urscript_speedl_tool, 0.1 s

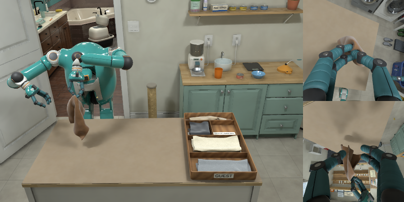R -701 849 1539, 68 71 -19, 27 0 96, 33, tips 0 -26 145, 12 24 146, -12 25 147. L -477 759 1458, -5 82 -57, -96 -20 -19, 0, tips 0 3 141, 12 -10 147, -12 -2 143. Base. Camera 1878, -2 48 87, 100 3 0

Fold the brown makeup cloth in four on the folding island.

speedl(in_tool([0.000, 0.000, 0.000, 0.00, 0.00, 0.00]), a=5) # right
rq_move(189) # right
set_thumb([0.000, 0.000, 0.000]) # right
set_index([0.000, 0.000, 0.000]) # right
set_middle([0.000, 0.000, 0.000]) # right
speedl(in_tool([0.000, 0.000, 0.000, 0.00, 0.00, 0.00]), a=5) # left
rq_move(255) # left
set_thumb([0.000, 0.000, 0.000]) # left
set_index([0.000, 0.000, 0.000]) # left
set_middle([0.000, 0.000, 0.000]) # left
set_base([0.000, 0.000, 0.00])
